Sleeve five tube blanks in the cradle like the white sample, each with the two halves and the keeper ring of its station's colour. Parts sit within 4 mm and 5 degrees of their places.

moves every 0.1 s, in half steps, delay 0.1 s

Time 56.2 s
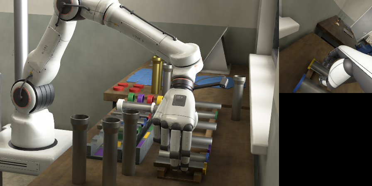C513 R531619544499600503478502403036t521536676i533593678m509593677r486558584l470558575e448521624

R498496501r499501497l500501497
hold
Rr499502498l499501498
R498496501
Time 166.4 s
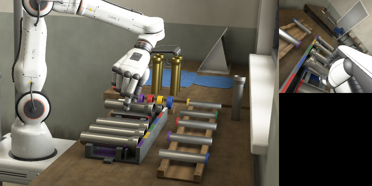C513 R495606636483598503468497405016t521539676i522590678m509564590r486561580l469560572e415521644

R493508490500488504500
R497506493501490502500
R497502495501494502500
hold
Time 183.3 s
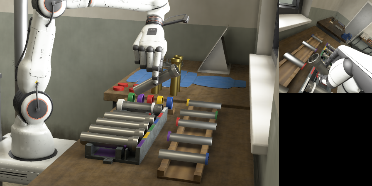C513 R515587658499600502479502402016t522539676i522590678m510564589r486561580l469559572e425522649

R450528481504504533500
R453532484503502534500
R458538486503502534500
R473546488503502531500
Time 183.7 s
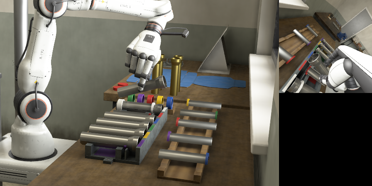C513 R504594655475597506477500403016t522539677i522590678m510564589r486561580l469559572e427522649

R487554491504502529500
R495552494505502524500
R498546496502500519500
R500534496502500514500
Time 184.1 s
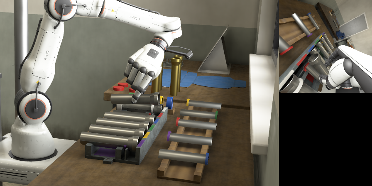C513 R501605654457590509476498403016t523539677i522589678m510564589r486561580l469559572e436525651

R501524497502500510500
R499512498503500505500
hold
hold
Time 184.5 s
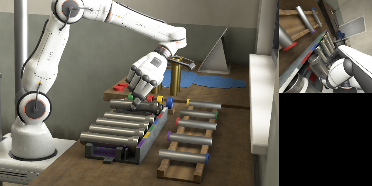C513 R501608654452587510476498403017t523539677i522589678m510564589r486561580l469559572e440526652

R499498498
hold
R497500499
R497500499498498501500
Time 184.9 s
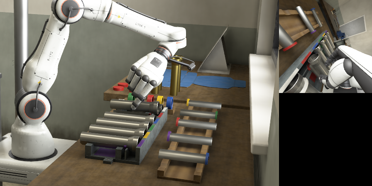C513 R501609654453587510476498403017t523539677i522589678m510564589r486561580l469559572e440526652

R497502499
R496504500
R496506500501498502500
R497508499
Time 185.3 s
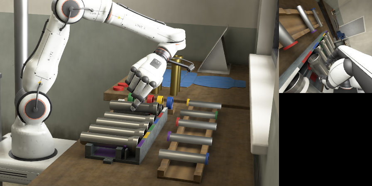C513 R501610654452587509478497403017t523539677i522589678m510564589r486561580l469559572e440526652

R498510496
R498508496
R498506496
R501504497
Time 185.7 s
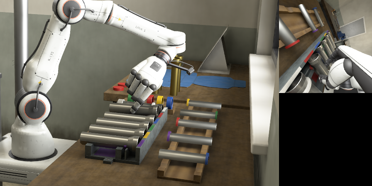C513 R501612654451587509478497403017t523539677i522589678m510564589r486561580l469559572e441526652

R504502498
R505500497
hold
R501498497
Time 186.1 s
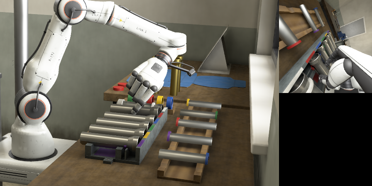C513 R502613653451587509478497403017t523539677i522589678m510564589r486561580l469559572e442527653

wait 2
R499498498t500518495i502482494
Rt500507498i501493498
Rt500499500i500501500
hold
Rt500499500i500501500
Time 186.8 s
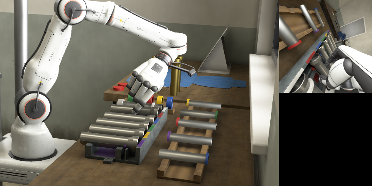C513 R502613653451587509478497403019t522537677i522591678m510564589r486561580l469559572e442527653

Rt500498500i500502500
Rt500495500i500506500m500499502r500499501l500499501
Rt500494500i500509500m500498507r500496504l500499504
Rt499497500m499499508r500497509l500498504
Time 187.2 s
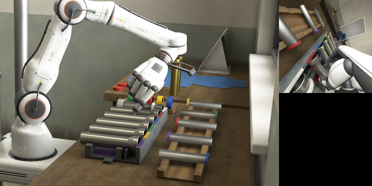C513 R502613653451587509478497403026t522533677i522597678m510563592r486559581l469558574e442527653

Rt499500500i499503500m499500509l501498508
Rm500500508r500500504l501500505
Rm500498505r500500503l500500504
Rm500500503r500500503l500500502
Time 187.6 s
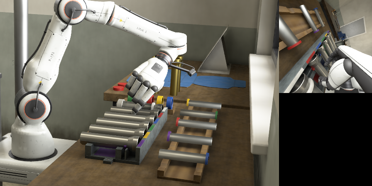C513 R502613653451587509478497403027t521533677i521601678m509561603r486557589l469557581e442527653

Rm500500503r500500503l500500502
Rr500500503l501500502
hold
Rl501499501
Rt500498500i500501500
R497490499t500495500i500505500
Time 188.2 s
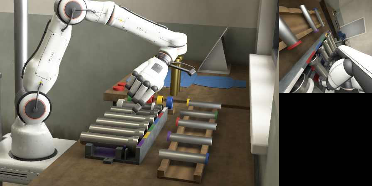C513 R502613653451587509478497403027t521533677i521601678m509561605r486557593l470556584e442527653

R497478499499500498500
R497464499498500496500
R499454498499498494500
R506452499499490494500
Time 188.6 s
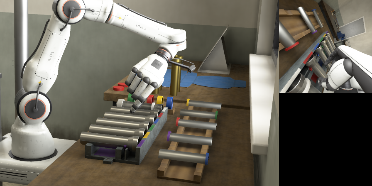C513 R502608653453588508478497403034t521528677i521605678m509561605r486557593l470556584e439526652

R513454499498478492500
R517466499498470492500
R520476500499468494500
R522486499499468494500
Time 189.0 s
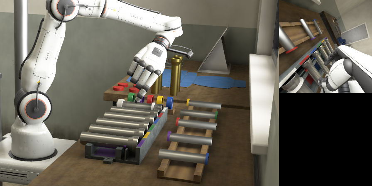C513 R506599653458591500495497400034t521528677i521605678m509561605r486557593l470556584e434524652

R520490495501468493500
R517490494501468493500
R519492493501468493500
R520492495503466492500
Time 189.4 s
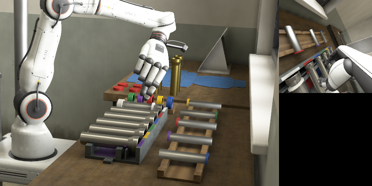C513 R511597651462592490519497402034t521528677i521605678m509561605r486557593l470556584e429523650

R519492498503466492500
R519492498503468492500
R520494495504468494500
R519492493504468494500
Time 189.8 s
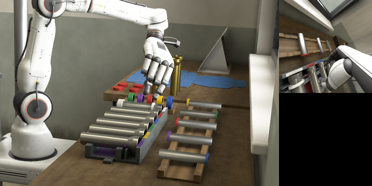C513 R516596651469594483543498410034t521528677i521606678m509561605r486557593l470556584e423522648

R519492493505466491500
R519494493505468491500
R521494493504468494500
R521492493505468496500
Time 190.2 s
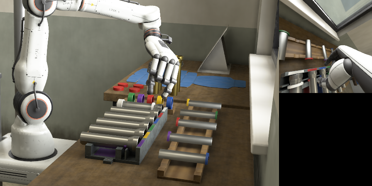C513 R522595649477595479564498423034t521528677i521606678m509561605r486557593l470556584e415521644

R519490493506468495500
R519490493506466493500
R518492492506468493500
R519492493506468495500
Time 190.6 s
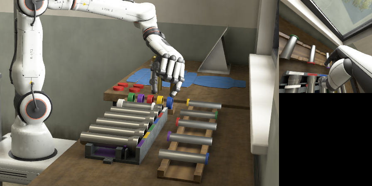C513 R527593648485596477582499442034t521528677i521606678m509561605r486557593l470556584e408521642

R519492493506468495500
R518494492507466497500
R516498492507466497500
R516498492507468497500
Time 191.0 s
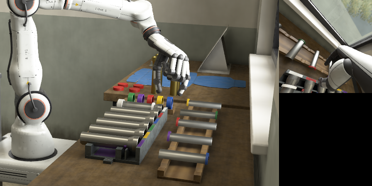C513 R532592647492597478593500464034t521528677i521606678m509561605r486557593l470556584e403521640

R516500491507468497500
R516502491507468497500
R514502491505468497500
R515504493505466497500
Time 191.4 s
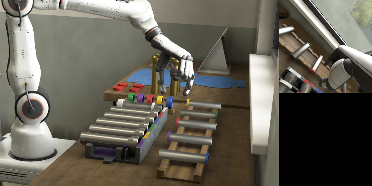C513 R537593646498598481599500489034t521528677i521606678m509561605r486557593l470556584e401522641

R515504493505468497500
R514506491505468497500
R514506491506468499500
R514508491506468499500
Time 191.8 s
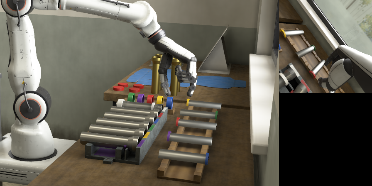C513 R540594645503599484599500514034t521528677i521606678m509561605r486557593l470556584e402521643

R515506493506468499500
R513506494506468499500
R513508494505468502500
R513510494505468502500
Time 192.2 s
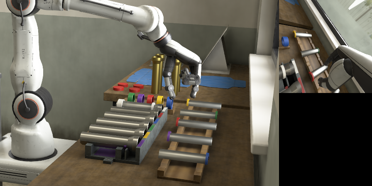C513 R544595645506599488592499539034t521528677i521606678m509561605r486557593l470556584e409521643

R513508494505468502500
R513508494505468502500
R514508496505468502500
R515508493505468502500
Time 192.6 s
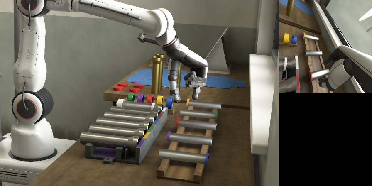C513 R547597644507599492579499561034t521528677i521606678m509561605r486557593l470556584e418521642

R513506494505468502500
R513508494503468503500
R515510495503468505500
R515512495503468505500
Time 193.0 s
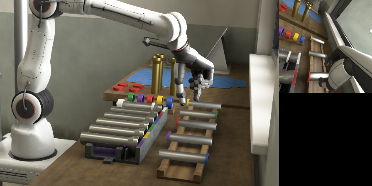C513 R550599644507600496562499579034t521528677i521606678m509561605r486557593l470556584e431523638

R514512496504468505500
R511512495503468503500
R513516494502468504500
R512524497503468505500
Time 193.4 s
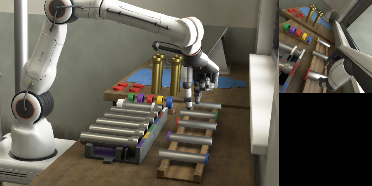C513 R554602644505600500540498592034t521528677i521606678m509561605r486557593l470556584e443527635

R512532497503472505500
R507540497501482502500
R502544499499492503500
R497538499
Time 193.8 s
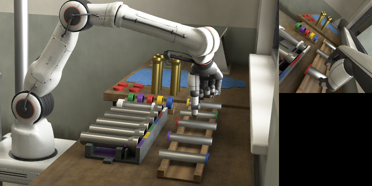C513 R556610643502600501523498597034t521528677i521606678m509561605r486557593l470556584e453531632

R499528498500500500500
R499514498
hold
hold
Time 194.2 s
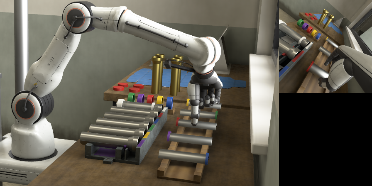C513 R556616643502600501523499597034t521528677i521606678m509561605r486557593l470556584e454532632

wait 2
R497500499
R497504497
R497506497
R497508497499502498500
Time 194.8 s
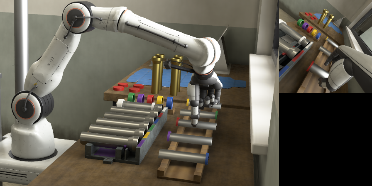C513 R556616643502600501523499597034t521528677i521606678m509561605r486557593l470556584e454532632

R495510498
R495508498
R497508497
R497508499
